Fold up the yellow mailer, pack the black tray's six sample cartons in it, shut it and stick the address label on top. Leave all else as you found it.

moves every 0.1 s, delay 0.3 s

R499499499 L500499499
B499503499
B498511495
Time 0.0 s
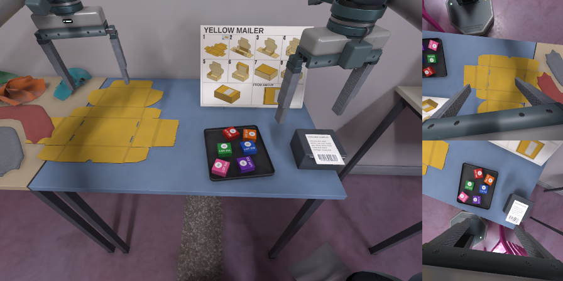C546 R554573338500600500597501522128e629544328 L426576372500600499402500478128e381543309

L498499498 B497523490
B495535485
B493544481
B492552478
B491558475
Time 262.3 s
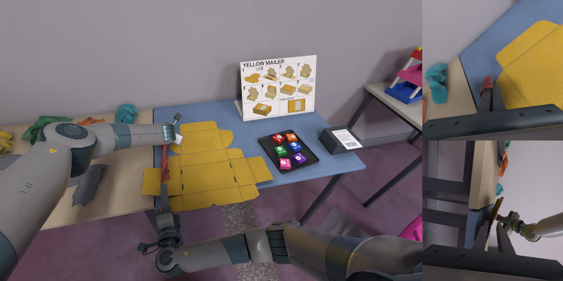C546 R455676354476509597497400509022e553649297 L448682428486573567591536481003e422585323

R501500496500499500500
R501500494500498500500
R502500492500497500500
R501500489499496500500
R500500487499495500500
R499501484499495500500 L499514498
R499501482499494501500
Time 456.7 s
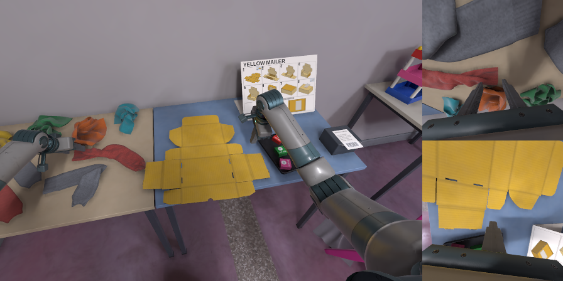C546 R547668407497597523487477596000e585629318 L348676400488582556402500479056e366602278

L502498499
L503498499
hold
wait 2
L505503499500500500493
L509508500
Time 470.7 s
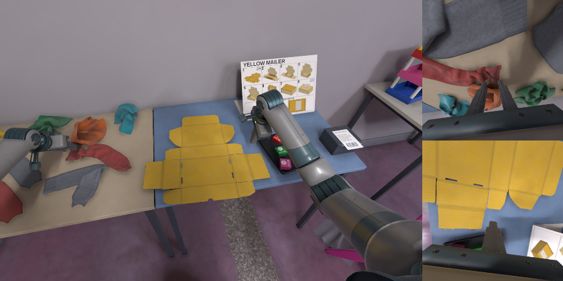C546 R547668407497597523487477596000e586629318 L343670400488582556402501479032e364599278

hold
hold
L511499498499500499468
L522500497498500499500
L541500495496501499500
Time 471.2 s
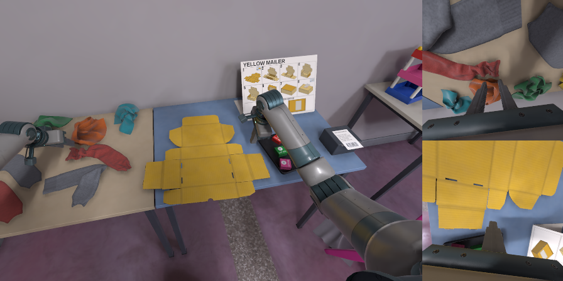C546 R547668407497597523487477596000e586629318 L343667400488582556402500479032e363598277

L555500494494501499500e507503507
L566501493493502499500e510503511
L570503493493502499500
L571505493492502499500
L571506494492502499500
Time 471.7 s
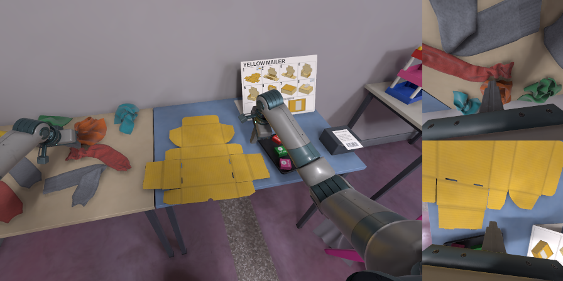C546 R547668407497597523487477596000e586629318 L361667398490586550402500480000e364599278

L570505496492502498500
L570504496492502498500
L570503495492502498500e530504527
L571503494492502499500e531502527
L570502494493502499500
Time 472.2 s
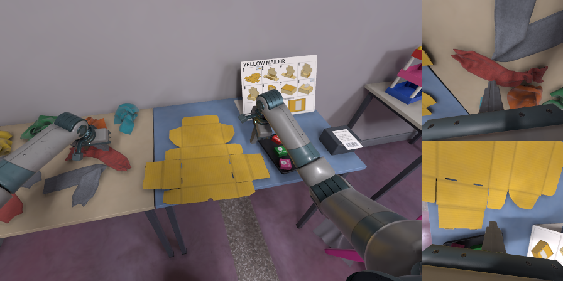C546 R547668407497597523487477596000e585629318 L389670396493591541401500483000e371602284

L569502493493502499500
R500503499 L569501493492502498500
R501507500 L567502493492502498500
R501510500 L555502494494501499500
R501510500 L540501496496501500500
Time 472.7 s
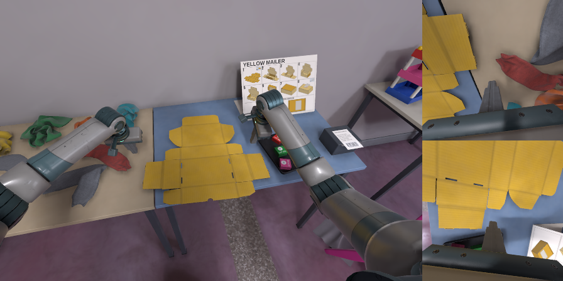C547 R547668407497597523487477596000e585629318 L423672394496595530401500486000e387605297

R500507499 L521500497
hold
L502499498500500499500
hold
hold
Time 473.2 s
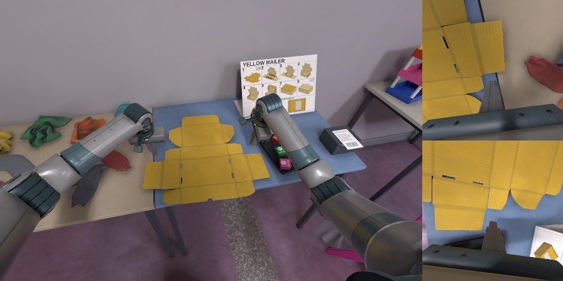C547 R547672407497597523487477596000e585630317 L440672393497597524401500488000e397606303

hold
L499499499
R499498499 L498499499
R498498498 L497499499
hold
R499499499
hold
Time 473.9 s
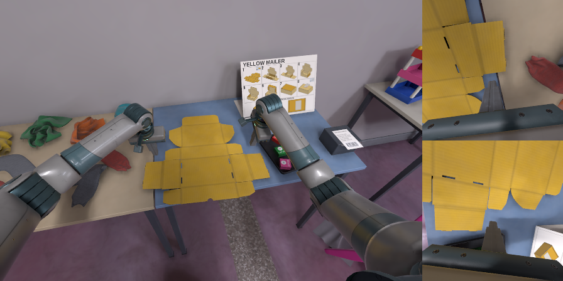C547 R547672407497597523487477596000e585630317 L440672393497597524401500487000e397606303

R500499499
hold
R500502498 L500503499
R500510498 L500510498
R500518497 L500517498
R499523498 L499522498
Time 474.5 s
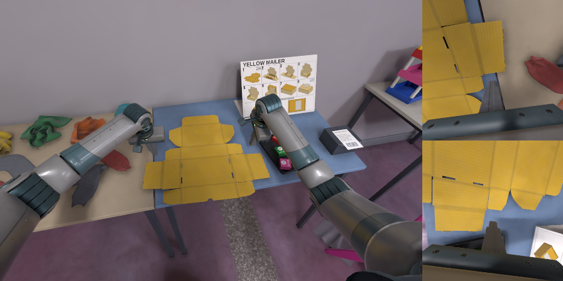C547 R547672407497597523487477596000e585630317 L439672393497597524401501487000e397606303

R499523498 L499523498
R499521498 L500522498
R500516496 L500516497
R500509494501499500500 L501508494e500501499
R501503490 L501502487500499500500e495502496
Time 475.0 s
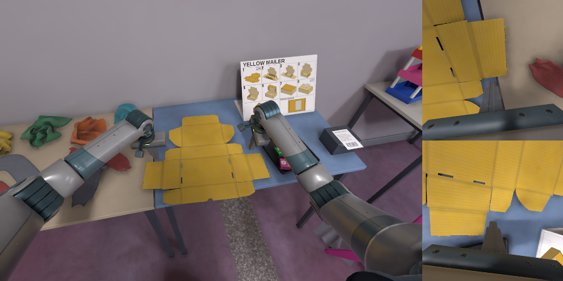C547 R547680406497597523488477596000e585632315 L439680393498597524401501488000e399609302

R502503483500498500500 L503503477e491506491
R502504477499497500500 L504503467499498500500e487511485
R503504473498497500500 L505503462498497500500e486511483
R503504472498497500500 L504503459497496500500
R503504473498497500500 L504503461
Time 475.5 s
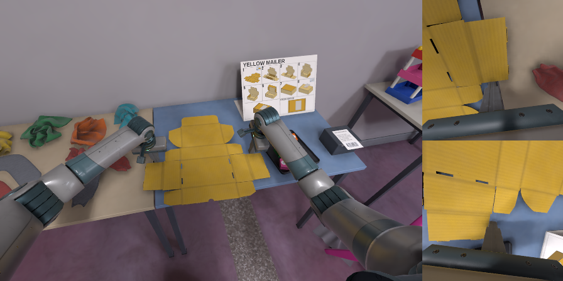C547 R547684404497597525486475596000e586634312 L440684390497597525401500487000e397611299

R502504475498496500500 L504503463498497499500
R502503476 L504503465498497499500
R502503479498497499500 L504503470499497500500
R502503483 L502503476498498500500
R501503488 L501503483
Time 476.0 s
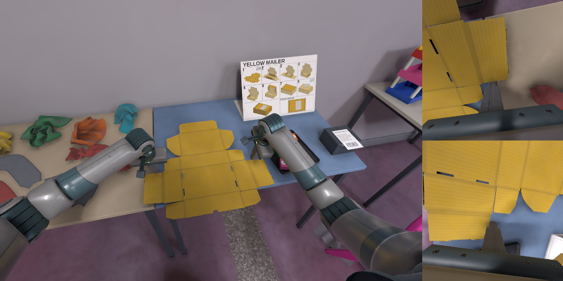C546 R548683395495597525482475595000e592637305 L442683375496597525402500482000e391615292

R501503492 L500503489
hold
hold
L500503495
R500503495
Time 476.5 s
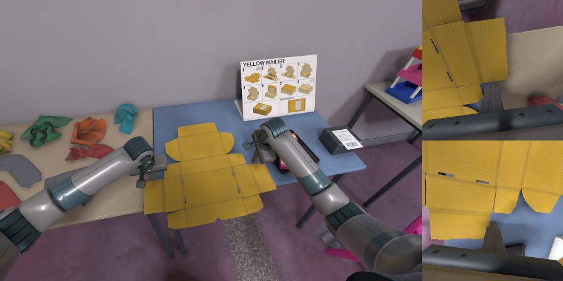C546 R548683390495597524479475595000e594638302 L442683368495597525402501479000e388618287

R499503494 L499503495 B500499500
R497503494 L497503495 B500497500
R496503494 L495503494 B500496500
R494503494 L494503494 B501494500
R493503493 L492503493 B501492500
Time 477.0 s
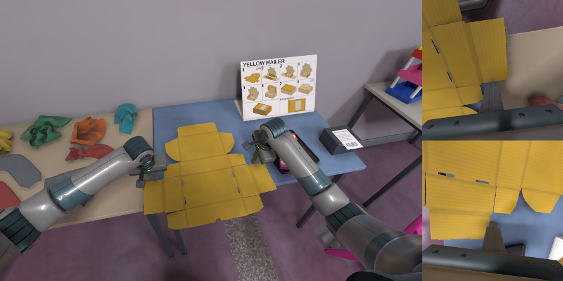C546 R548683390495597524479475595000e594638302 L442683367496597525402501479000e388618287

R491503493 L491503493 B500491501
R490503493 L490503493 B500490501
R489503493e489504499 L488503492 B501489500
R487503492 L487503492 B501488500
R487503492499500500500 L486503493 B501487501
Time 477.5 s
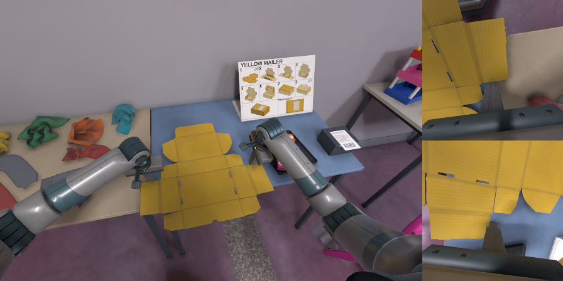C546 R545683389495597524479475595000e592639302 L438683366495597524402501479000e385617285

R485503492 L485503492 B501486501
R484503492 L484503492 B501485500
R483503492 L483503492e488496493 B501484500
R483503491 L483503492e487495492 B501484501
R483503491 L483503492 B501484501
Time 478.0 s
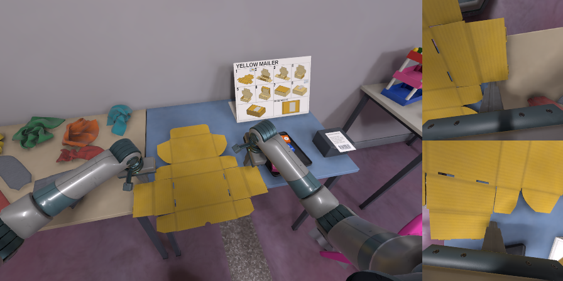C546 R538684387495597524479475595000e588641302 L432684364495597524402501479000e381617282

R483503491 L482503492 B501484501
R482503491 L482503492 B501483501
R482503492 L482503492 B501483501
R483503492 L482503492 B501484501
R483503492 L483503492 B501485500
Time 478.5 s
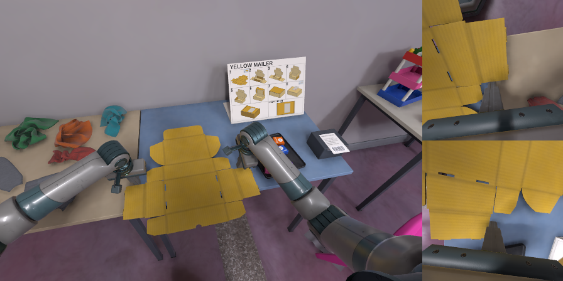C546 R531684384495597524479475595000e583642302 L424684362496597524402501480000e375615279

R483503492 L483503492 B501485500
R484503492 L484503493 B500486501
R486503493499500500500 L485503493 B500487501
R486503493 L486503493 B501488501
R487503493 L487503493 B501489501
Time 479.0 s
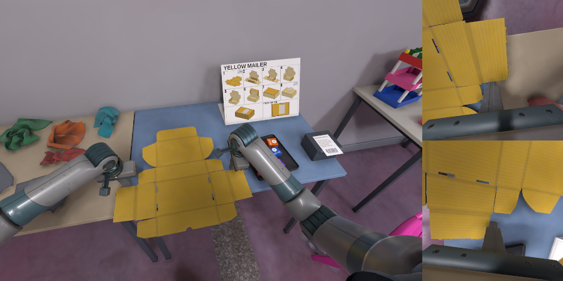C546 R522684382495597524480475595000e577643303 L416684360496597524402501479000e370613274

R488503493 L488503493 B500490500
R489503494 L489503493 B500491500
R491503494 L491503494 B501493501
R493503494 L493503494499501500500 B501494501
R493503495499500500500 L494503495 B500496500
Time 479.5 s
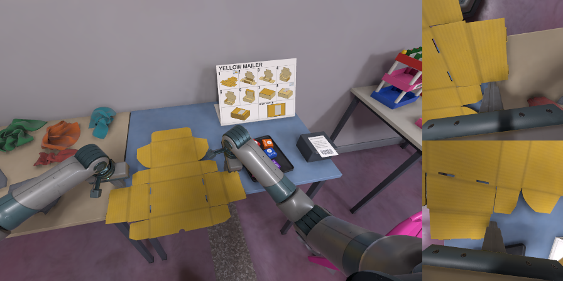C546 R516684380495597524480475595000e574644303 L410684359496597524402501479000e367611270

L495503496 B500498500
hold
R497503496 L497503496
hold
hold
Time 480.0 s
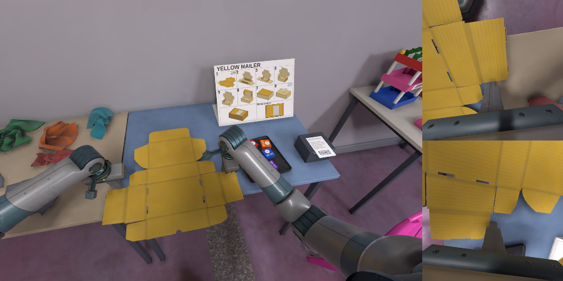C546 R514684380496597524480475595000e572644303 L408684358496597524402501481000e365611269

R500499499500500500500e504496505 L500499499500500500500
Re515489512
R499499500e524482520
Re528477524
Re528475525
Re527473525
Re525471525
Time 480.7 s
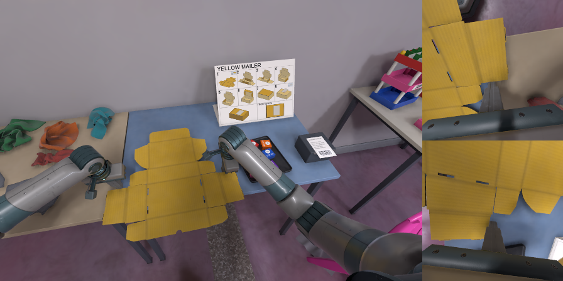C546 R515684379496597524480475595000e577641306 L409684358497597524402502481000e366611269

Re523470525
Re520468525
Re517468525
R501499499e514467524
Re511470521
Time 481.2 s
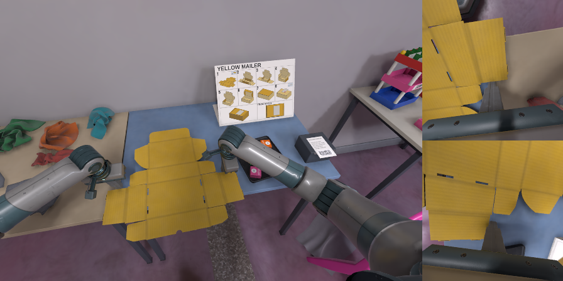C546 R514684380496597525480475595000e588629317 L408684358497597524402501481000e365611269

hold
R501499499
hold
hold
R501490499
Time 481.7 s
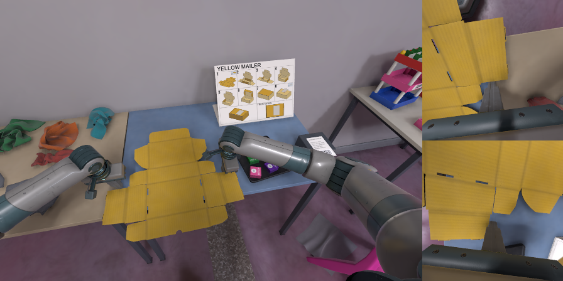C546 R515684379496597525480475595000e594616326 L408684358497597524402501481000e365611269

R500481497
R497472489
R494471478501500500500 L500498499
R488474459502499500500e501499500 L500491499
R482479443503500501500 L501482500
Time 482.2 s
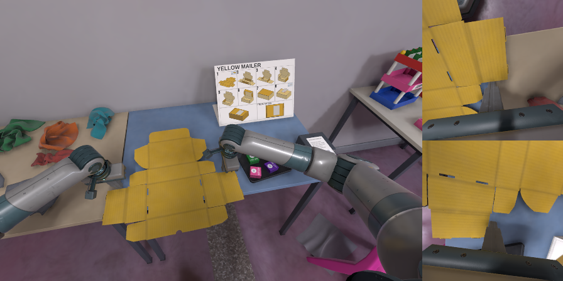C546 R515680379496597524480475595000e595615327 L408684358497597524402501481000e365611269

R477483431503501502500 L507475502499500500500
R476486430503503503500 L512474504498500500500
R483491450e488506501 L511481504498500500500
R491496474e495488513 L506491502498500500500
Re501473521
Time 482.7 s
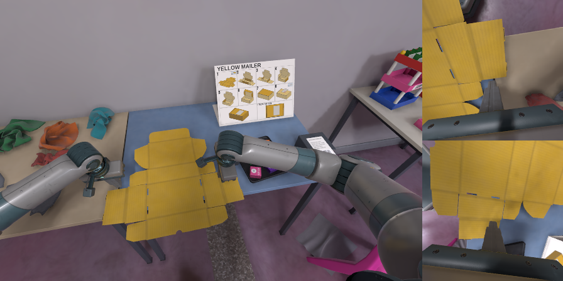C546 R508669358494596528481471594000e594618325 L410678358497597524402501480000e365609271

Re503468522
Re502467522
Re501467521
Re500467520
Re498467519
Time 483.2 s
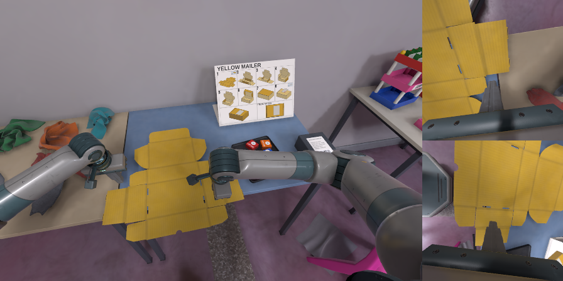C546 R504668348493595530483469594000e593612330 L412674359497598522402501480000e366608273

R500499498500501501500e497468518 L502499499500500500540
R494499481501507505500e494488509 L517500505497500499540
R487499459503516511500e489516496 L537501514492500498540
R480504445505528519500 L557503522488499498540
R479511445506539525500 L568503526485499498500
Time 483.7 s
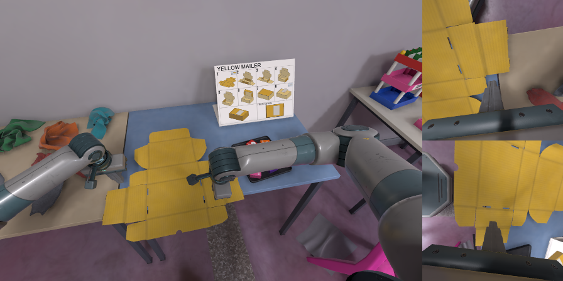C546 R504668348493595530484469594000e592596340 L412674359497598521402501480028e367608274

R477517448507546531500 L572503527485499498500
R477519450507550533500 L570501527485499498500
R477520451508551534500e476582424 L558504520488500499500
R478519453508551533500e472573419 L542507513492500499500
R481518458507545529500e472558424 L524513506496500499500
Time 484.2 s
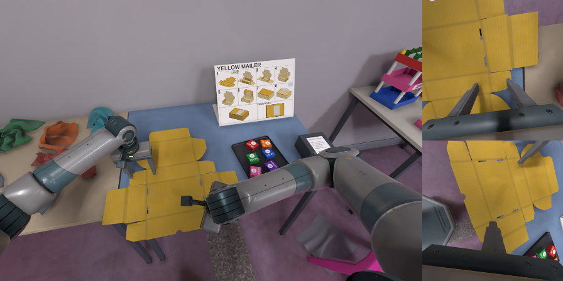C546 R496671328482589542534466587000e587617329 L435676369500600504402501479081e387609294

R483517467506537524500e474541440 L512516502
R486521484505526517500e482523463 L504518500
R489526502503516511500e491511482 L500517500500500500500
R492528517502508506500e499502497 L500512500
R494527525e503497506
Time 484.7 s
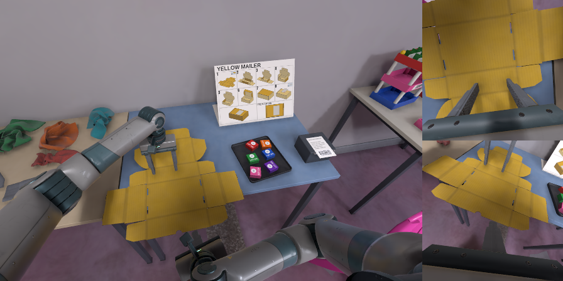C546 R486681308483574565595494532000e574649294 L452681375502600491402500479081e409609307

R495513526498500500500
R495496522495499499500
R496474515491500499500
R498458509487500498500e488490523
R499457506488500498500e486490522
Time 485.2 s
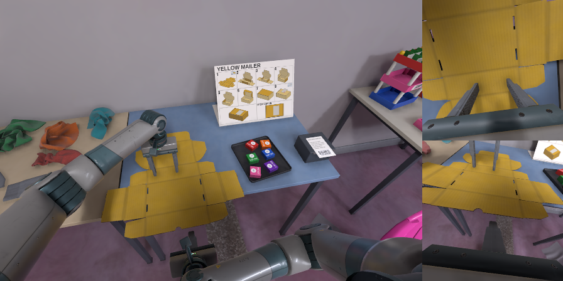C546 R483691317485572568598500522000e573648296 L452684376502600491402500479081e410609308

R499465506490499498500
R498474506493500498500
R498477506494500498500
R496477505494500499500e486481530
R497476507494500499500e486458558
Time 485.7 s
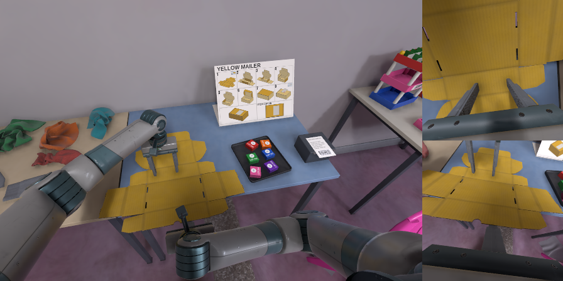C546 R482676321487582556598501522000e568645304 L452683376502600491402500479081e410609308

R497470513493500498500e484440573
R498465517492500497500e485438567
R496459522491500497500e487440556
R494455528492500498500e490435552
R492452536494500499500e493425551
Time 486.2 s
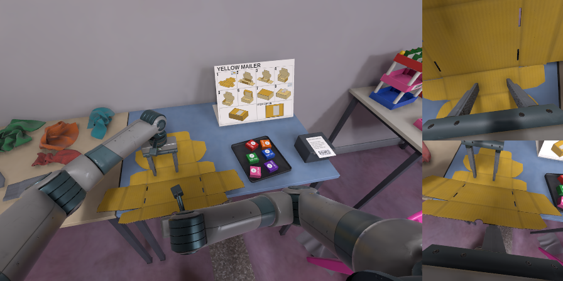C546 R480664324489587548598501522000e562628326 L452683376502600491402500479081e410609308

R491452543e498417548
R492458544498501500500e502419539
R494469537e505432528
R496480527e504453517
R498490515e503475508
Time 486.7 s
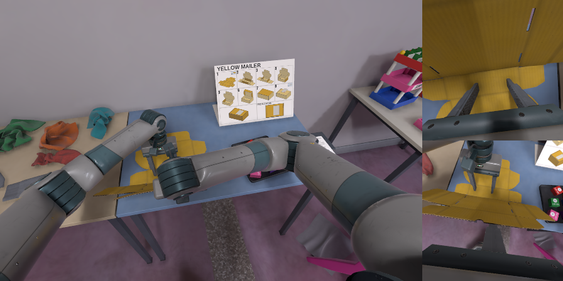C546 R477645338491591540597500522000e559596347 L452683376502600491402500479081e410609308

R500498504
R503506492e500499500
R505516479e498500500
R508530464501500500500e493510497
R510543453502500500500e490527491 L500505499
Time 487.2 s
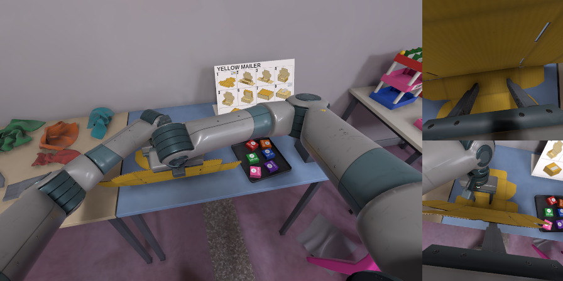C546 R476638347491591539598500522000e560584351 L452683376502600491402500479081e410609308

R511555450505500501500e488544484 L500495499
R510562454508500502500e487553478 L500482498500499500500
R507567461512500503500e486557472 L500466497499495498500
R499566466515500503500e480556469 L499459493498489496460
R486562471516500503500e470551466 L496466486495480492460
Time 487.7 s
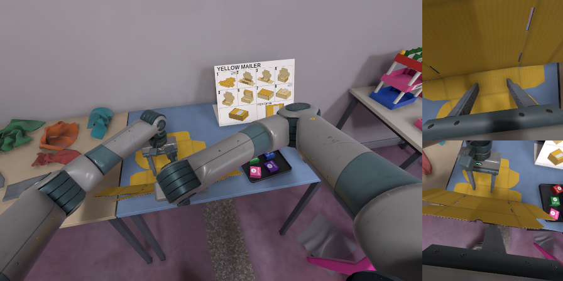C546 R480656329490590543598500522000e555597345 L452683375502600491402500479081e409609307

R471555474515499503500e459544464 L494478479492471489460
R456546477513499503500e450537463 L491487475490462485500e472515476
R452537479511500502500e450530464 L491491472489456483500e468522467
R459527484508500502500e460521471 L490492471488454482500
R473517489 L491491470488454482460
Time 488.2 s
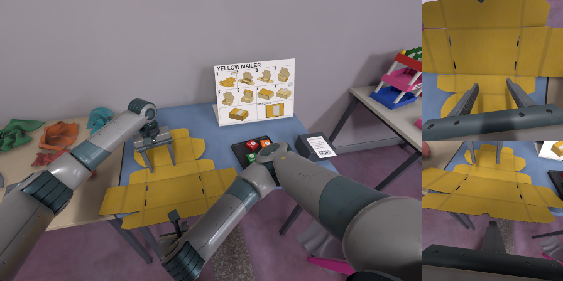C546 R474684316487577562598500522000e540619330 L451669370515598487412508452081e399610302

R487508495 L492490470488454482460
L493490471488454482500
L492492472489456483500
L493496473490461482500
L495504477493470480500
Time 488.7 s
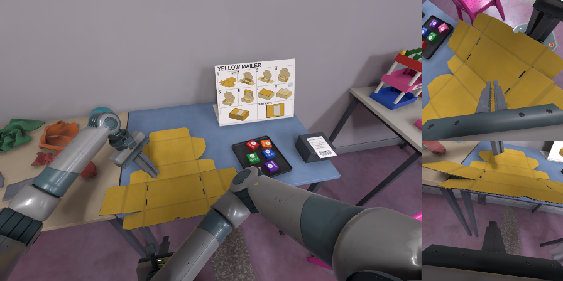C546 R461693310485571569598500521000e529625321 L447665358549587495468512406000e385623280

L499514482496480477500
L502526488500489474500
L502534492503495476500
L501537495503498483500
L501535497502499491500
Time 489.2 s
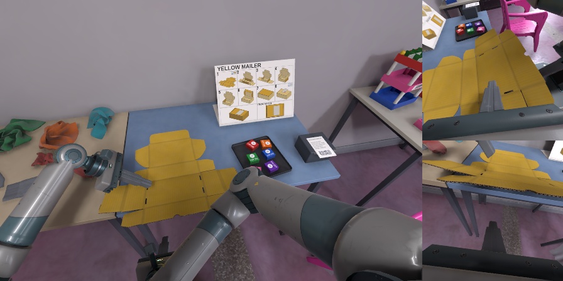C546 R461693311485571568598500522000e530625322 L445667348571569514519501402000e381635255

L501531499
L501525499
L501515499
hold
hold
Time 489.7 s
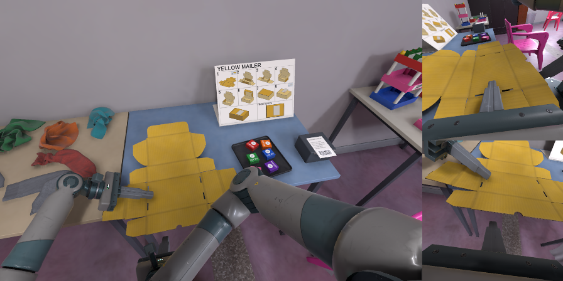C546 R461693311485571568598500522000e530625322 L445681347584551519522500402000e387641250

L501515497498501503500
hold
L501515496
hold
hold
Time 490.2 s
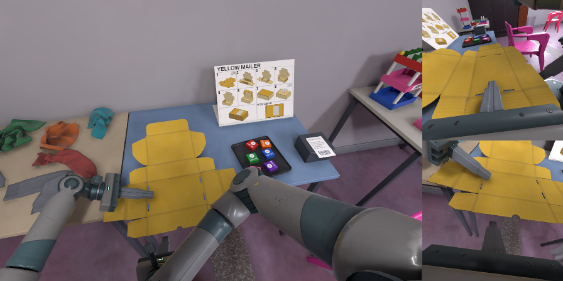C546 R460694311485571569598500522000e529625323 L444681348585549519522501402000e387641251

hold
R501500501
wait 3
R501499509
R500496516
R499491519500499500500
R498485515498499500500e503485514
R499474509496499499500e502482516
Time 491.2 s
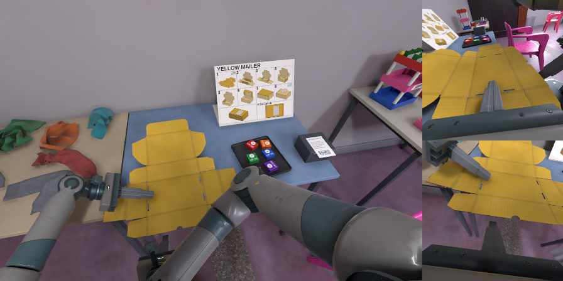C546 R461694313485571569598500522000e530625323 L444681348585549519521501402000e387641251

R499465505495500499500e501480517
R498460508494500499500e503478518
R497460514493500499500e505475520
R495465522493500499500e507474521
R494472528493500498500e509474520
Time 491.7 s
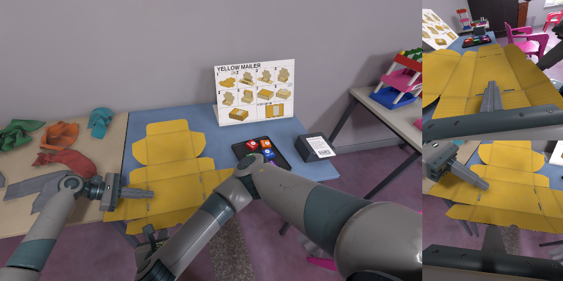C546 R460684318485575565597500523000e531619329 L444681348585549519521501402000e387641251

R493481534494500498500e510477517
R493491540494500499500e513479515
R494502540493501499500e514484513
R495510537492501498500
R496512529491500498500
